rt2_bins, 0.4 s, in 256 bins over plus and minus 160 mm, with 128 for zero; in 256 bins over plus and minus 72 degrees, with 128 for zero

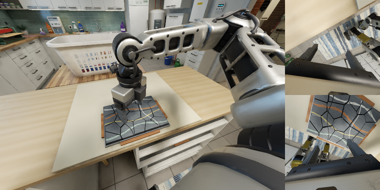R 335 -125 143, 0 0 -100, 48 -88 0, 89. L 289 341 115, 1 -1 -100, -77 -64 0, 92. Base. Head -29 40. Camera 114 -42 412, 67 -38 -64, -49 -87 0

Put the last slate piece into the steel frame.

0 127 43 129 128 128 96 48 128 128 128 128 128 128 42 128 128 128 128 128
